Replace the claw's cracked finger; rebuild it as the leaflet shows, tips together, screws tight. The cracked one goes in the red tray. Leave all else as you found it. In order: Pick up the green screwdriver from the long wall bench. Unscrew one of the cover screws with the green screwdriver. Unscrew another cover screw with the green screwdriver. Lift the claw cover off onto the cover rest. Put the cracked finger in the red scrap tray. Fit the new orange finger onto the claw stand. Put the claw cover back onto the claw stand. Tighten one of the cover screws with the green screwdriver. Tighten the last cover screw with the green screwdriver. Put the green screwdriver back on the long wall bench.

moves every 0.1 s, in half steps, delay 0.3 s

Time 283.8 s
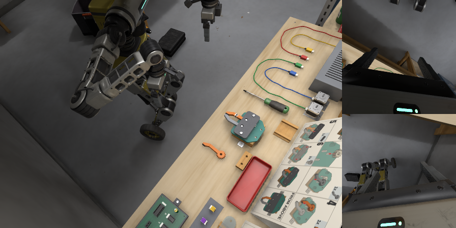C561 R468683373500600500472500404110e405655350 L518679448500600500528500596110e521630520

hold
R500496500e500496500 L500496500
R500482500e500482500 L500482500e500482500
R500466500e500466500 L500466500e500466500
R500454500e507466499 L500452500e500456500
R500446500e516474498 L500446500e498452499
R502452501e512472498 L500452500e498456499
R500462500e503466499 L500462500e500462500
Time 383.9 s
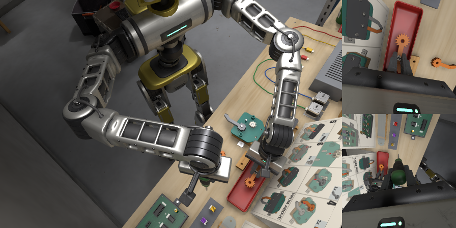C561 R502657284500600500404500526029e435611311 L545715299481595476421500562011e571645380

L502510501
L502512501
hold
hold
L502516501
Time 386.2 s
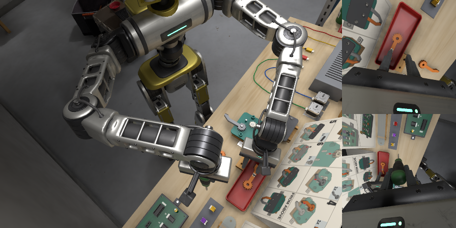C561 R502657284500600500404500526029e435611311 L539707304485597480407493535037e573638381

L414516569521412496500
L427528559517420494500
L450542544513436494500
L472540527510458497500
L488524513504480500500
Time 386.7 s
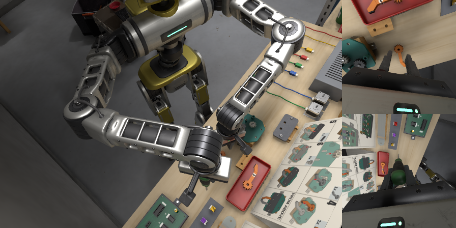C561 R502657284500600500404500526029e435612311 L518706322496600494410494458037e567632376

L497510503
hold
L501500498500500500500
hold
hold
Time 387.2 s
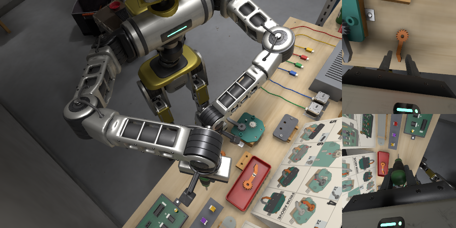C561 R502657284500600500404500526029e435612311 L510714329500600500429500430037e562635373

hold
L500506500
L501514503
L501526503
L502532501
L500532500
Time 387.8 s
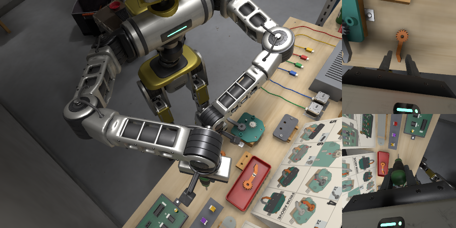C561 R502657284500600500404500526029e435612311 L510714329500600500429500430037e562635373

L499526502
L499516502
L502508501500498500500
hold
hold
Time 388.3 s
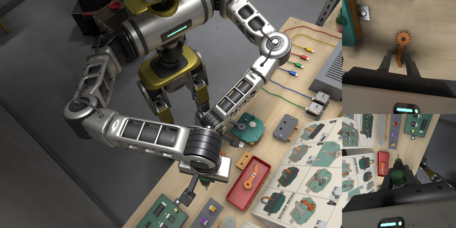C561 R502657284500600500404500526029e435612311 L510722329500600500429500430037e561640373

L500500500500500500463
hold
hold
hold
hold
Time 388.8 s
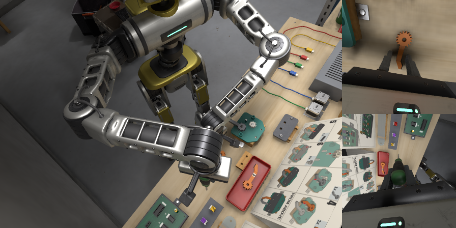C561 R502657284500600500404500526029e435612311 L511723329500600500429500429034e561640373

L500496500
L500490500
L501480498
L501476498
L500478500
L500486500
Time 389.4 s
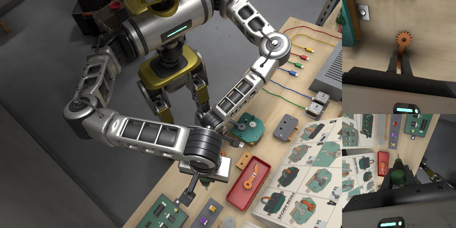C561 R502657284500600500404500526029e435612311 L511722329500600500429500429011e561640373

L500494500
hold
hold
L500484500
L502466501
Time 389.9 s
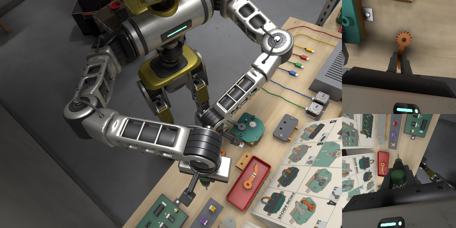C561 R502657284500600500404500526029e435612311 L511717329500600500429500429011e562637373

L510444508500498500500
L519432523500494500500
L537440543500492500500
L551458560500492500500
L561476572502492501500
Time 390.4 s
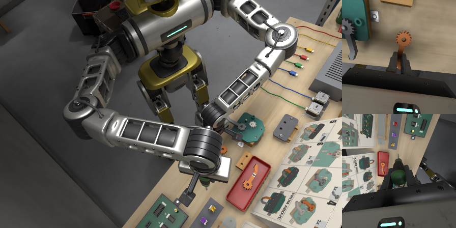C561 R502657284500600500404500526029e435612311 L512708330500600500430500429011e564633374

L565490578503492499500e567478564
L567504579503492499500e563484569
L563514573502494501500
L548526558502496501500
L532534539
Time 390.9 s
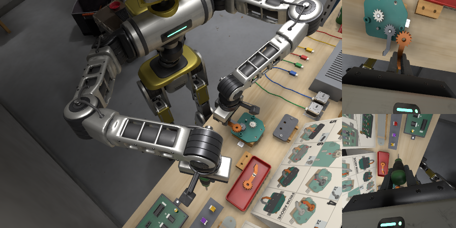C561 R502658284500600500404500526029e435612311 L527700348501600500436500424011e580625387

L516528519
L507516505
hold
L500502500
hold
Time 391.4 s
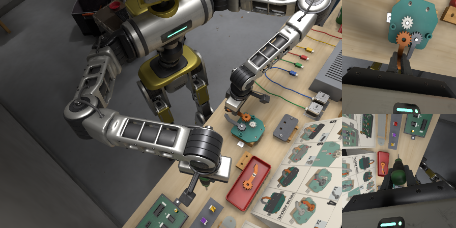C561 R502657284500600500404500526029e436612311 L536707359500600501437500422011e590626400

hold
L501502498498500499500
L503504499
L503506499
L502506496500502500500
L500508496
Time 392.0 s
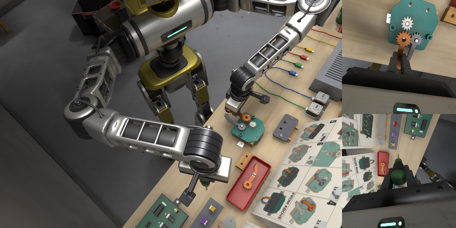C561 R502657284500600500404500526029e436612311 L537707359501600500437500422011e590627400

L501510498
L500510500
L500514500
L500518500
L500516500
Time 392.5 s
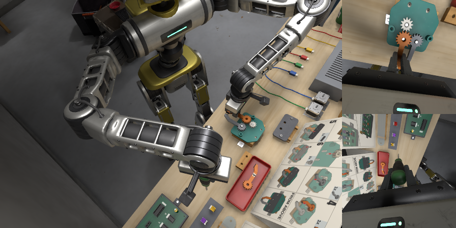C561 R502657284500600500404500526029e436612311 L537709358501600499437500422011e590628399

L500510500
L501510498
L501508498500498500500
hold
hold
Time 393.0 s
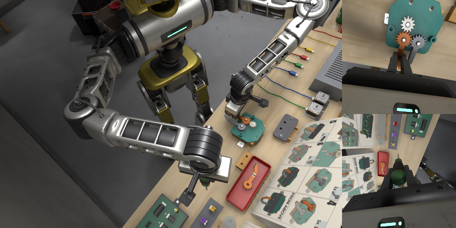C561 R502657284500600500404500526029e436612311 L537713358501600500437500422011e590630399

L500506500500500500514
L500506500500500500510
hold
hold
L500498500
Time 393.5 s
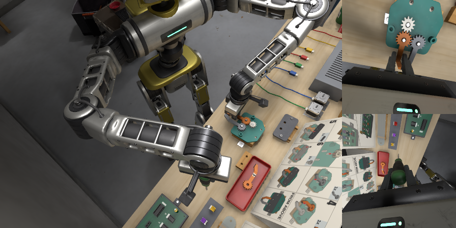C561 R502657284500600500404500526029e436612311 L537713358501600499438500422022e590630398

L500492500
L503482499500502500500
L507464499497512501500
L512450496494526504540
L530450490491546505540e522468541
L551458482487564506540e527474556
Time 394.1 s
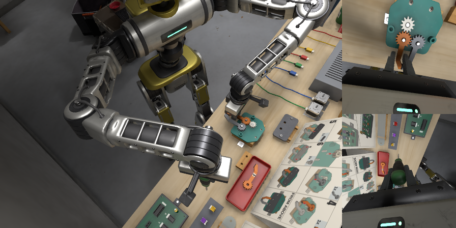C561 R502657284500600500404500526029e436612311 L537712358501600499437500422021e590630399

L570472477483572506516
L585486476481576505500
L593492473480578502500
L591496472478578500500
L589500471476578497500
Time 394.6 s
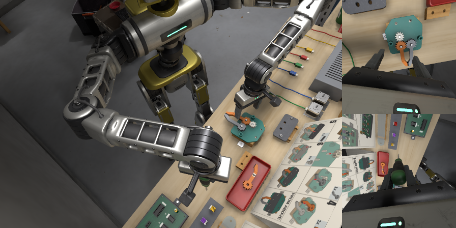C561 R502658284500600500404500526029e435612311 L547701355494599490410491458077e596624411

L587506471474576496500
L580520474473572493500
L570534477473564493500
L549546485481546494500e500524504
L529546492489528495500
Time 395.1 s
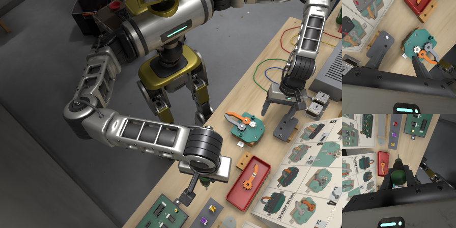C561 R502657284500600500404500526029e435612311 L572700347482596478405489529077e600629426

L512534498494514498500
L502516501
L499504502
hold
hold
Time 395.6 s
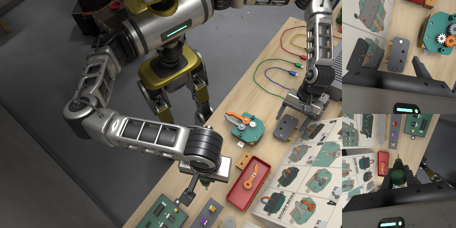C561 R502657284500600500404500526029e435611311 L583710344476593471422499563077e601635427

hold
L497506501
L497512501
L497524503
L499532502500498500500
L499534502
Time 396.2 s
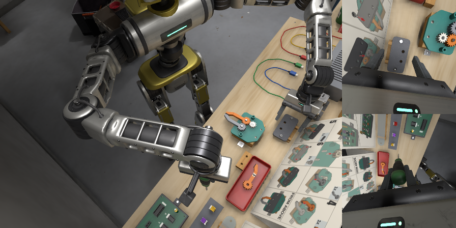C561 R502657284500600500404500526029e435611311 L583711344477593471422500563077e601635427

L499528502
L498516499
L500508500
hold
hold
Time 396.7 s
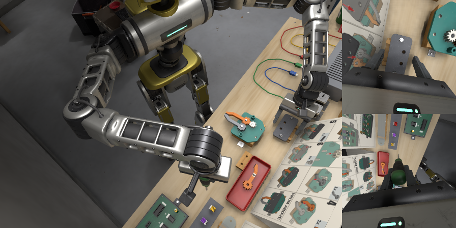C561 R502657284500600500404500526029e435611311 L583719344477593471422500562077e600639426

L500500500500500500460
L500500500500500500460
L500500500500500500460
L500500500500500500490
L500498500500500500490
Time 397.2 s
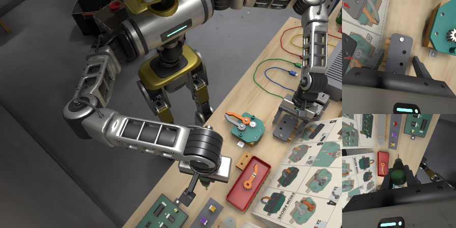C561 R502657284500600500404500526029e435611311 L583720344477593471422500562074e600639426

L498494499500500500490
L498490499
L498482499
L500478500
L500480500
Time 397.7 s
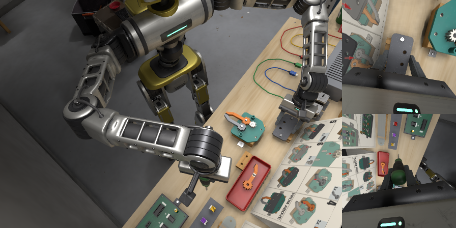C561 R502657284500600500404500526029e435611311 L582719344477593471422500562055e600639426

L500488500
L500494500
hold
hold
hold
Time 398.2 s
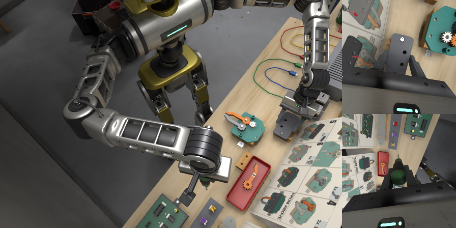C561 R502657284500600500404500526029e435611311 L582715344477593471422500562055e600637427

L500486500
L496470498
L481450499
L462442502
L441450502e503472499
L424470501e498478488
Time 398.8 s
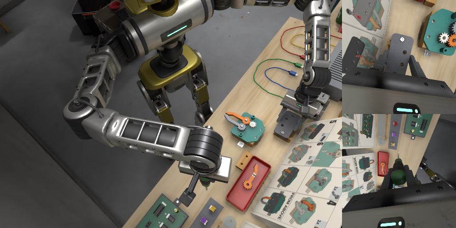C561 R502657284500600500404500526029e435611311 L582711344477593471421500562055e601636428

L412486503e498488480
L408496504e494492472
L408504504
L410510503
L428518501
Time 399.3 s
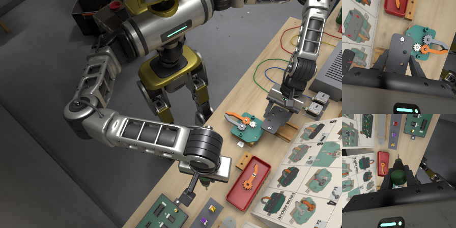C561 R502657284500600500404500526029e435612311 L565701345477593471422500562055e601630426

L450530501
L474526500
L491514501
hold
hold
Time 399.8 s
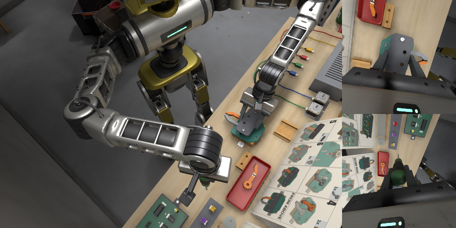C561 R502657284500600500404500526029e436612311 L545705345477593471422500562055e598631416

hold
hold
L504502502499500502500
L506504500
L504504500497500503500
L503506499
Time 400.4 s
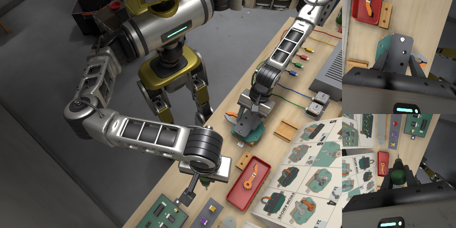C561 R502657284500600500404500526029e436612311 L544707345477593471422500562055e598632416

L502508501
L502512501
L500510500
L499508502
hold
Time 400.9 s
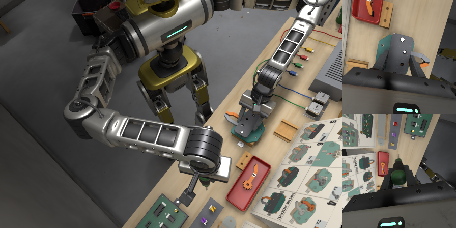C561 R502657284500600500404500526029e435612311 L545709345475592470422499562055e598634417

L502506501
hold
hold
L502506501500500500517
hold
hold
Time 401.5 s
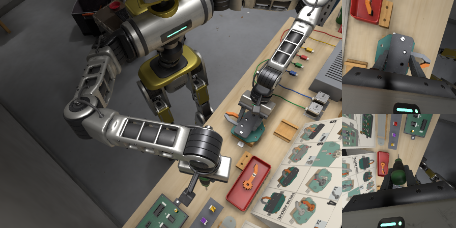C561 R502657284500600500404500526029e435612311 L545710345475592470422499562055e598634417

hold
R503498508500498500500 L497494501
R511498520500494500500 L499488502
R528496544500486500500 L503474503497500503500
R544492572499478502500 L506456507493500506500
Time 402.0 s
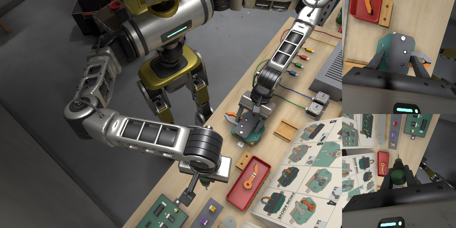C561 R502657284500600500404500526029e436612311 L545710345475592470422499562072e598635417

R559490593499470502500 L517452518487500510538
R570488604502468501500 L533460535481500514500e517492596
R575490608502466501500 L544472550477502519500e511500621
R572490609502466501500 L549482559477502519500
R569496606500466500500 L552488562477500519500
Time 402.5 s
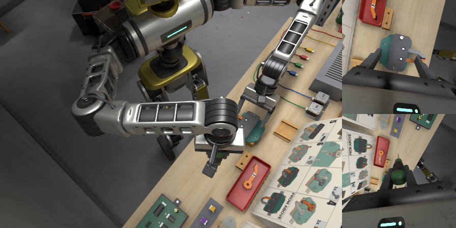C561 R513656301499600500400499508029e441610312 L547701348470588463422499562105e600632424

R568502603500468500500 L552488562475500518500
R562518592502470501500 L548490556479500515500
R549540572502476501500 L541492547482502512500
R532552543503486499500 L527494530487502510500
R516546519501494498500 L513498516493502506500
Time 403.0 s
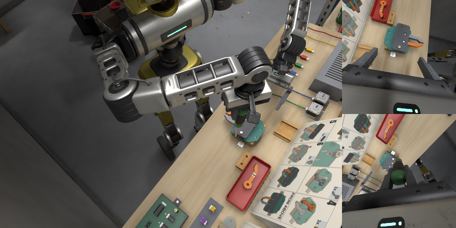C561 R532655330498600500403498477029e460608318 L561696364456572446422500562110e599634458

R504530506 L504500506
R500514500
R501504498500500500500
hold
hold
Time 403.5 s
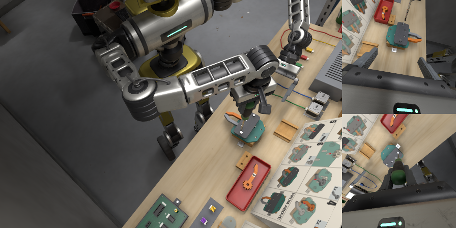C561 R538665338498600501405499468029e469613321 L566695370452565441423500563110e595634470

R501504498500516500500e499492502
R503510497498530499500
R503516497498522499500
R501518498500516500500
R501512498500550500500
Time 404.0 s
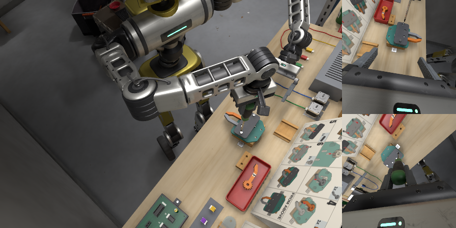C561 R538666338498600501403498475029e469613321 L566695370452565441423500563110e595634470

R501506498498594499500
R501506498498616499500 L500502500
R502508496500622500500
R502508496499622502500
R501508498499622502500e500480506
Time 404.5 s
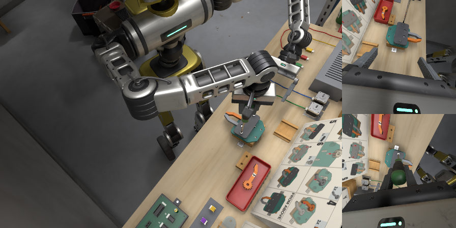C561 R539669338499600501404499527029e469612321 L566695370452565441423500563110e595634470

R499508497499622502500e499478508
R499508497500622500500
R499508497499620502500
R499508497499620502500
R497508497500622500500
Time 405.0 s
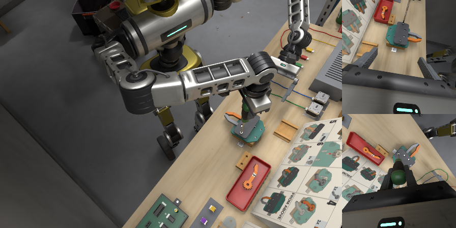C561 R539669337501600501483499599029e468608322 L566696370452565441423500563110e595634470

R496508498500622500500
R496508498500622500500e503474514
R498508499500622500500e504472517
R497508501500622500500e506474517
R497508501500618500500e508476518
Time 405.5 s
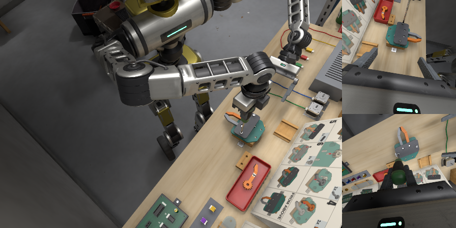C561 R539669336502600500581499559029e467603324 L566695370452565441423500563110e595634470

R497508501500602500500e506480517
R500506500500578500500e506484513
R500498500500526500500e502492505
R500490500500474500500e497500497
R503486499500428500500e494512489
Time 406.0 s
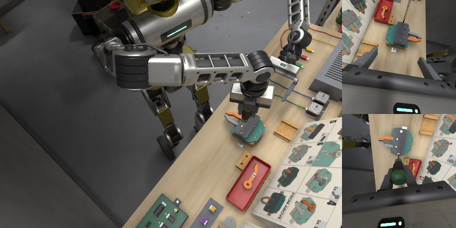C561 R538669336501600498592498462029e468595329 L566696370452565441423500563110e595634470

R503492499500396500500e496522483
R503498499502382501500e497526481
R503500499502380501500
R504500502500380500500
R501500503500380500500
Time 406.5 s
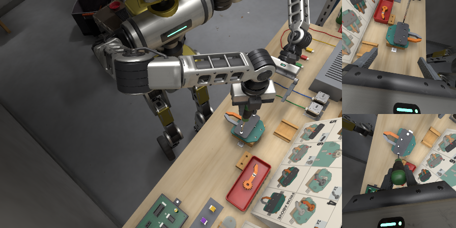C561 R538667336501600499599499511029e468597327 L566696370452565441423500563110e595634470

R501500503500380500500
R501500503500380500500
R499500502500380500500
R499500502500380500500
R498500504500380500500
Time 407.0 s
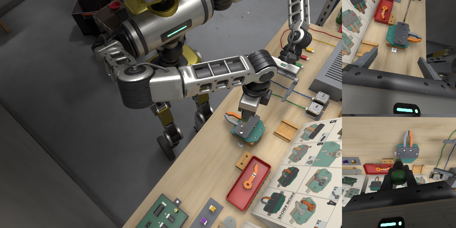C561 R539667337501600501534499594029e468604323 L566696370452565441423500563110e595634470

R499498502500378500500e503512497
R499498502502378501500e503510499
R499500502500380500500
R499500502500380500500
R497500501499378502500
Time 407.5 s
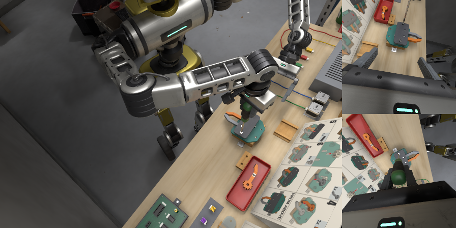C561 R539667337500600501430499571029e468609321 L566696370452565441423500563110e595634470

R497500501499378502500
R497500501500380500500
R498500499502380501500
R499500497500384500500
R498500499500402500500
